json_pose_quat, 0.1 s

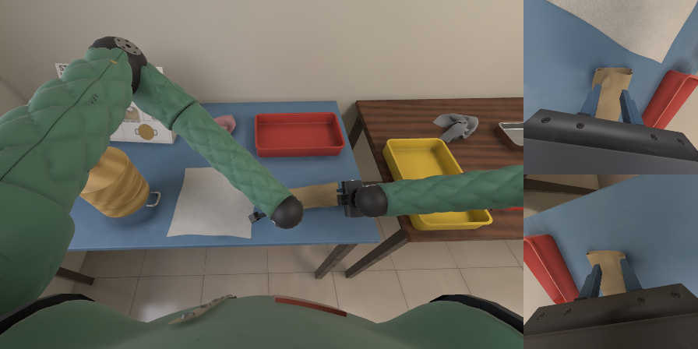R 532 -280 38, 52 6 -85, -84 -9 -53, 34. L 503 -53 41, 53 6 -85, 84 9 53, 35. Base. Head 0 55. Camera 135 -5 753, 57 0 -82, 0 -100 0
{"right": {"position": [0.532, -0.280, 0.038], "rotation": [0.204, -0.717, 0.641, -0.182], "gripper": 0.034}, "left": {"position": [0.503, -0.053, 0.041], "rotation": [0.186, 0.642, 0.715, 0.207], "gripper": 0.035}, "base": [0.000, 0.000, 0.000], "head": [0.002, 0.959]}

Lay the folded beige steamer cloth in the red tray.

{"right": {"position": [0.520, -0.281, 0.042], "rotation": [0.205, -0.717, 0.642, -0.181], "gripper": 0.036}, "left": {"position": [0.491, -0.054, 0.044], "rotation": [0.185, 0.642, 0.715, 0.206], "gripper": 0.037}}
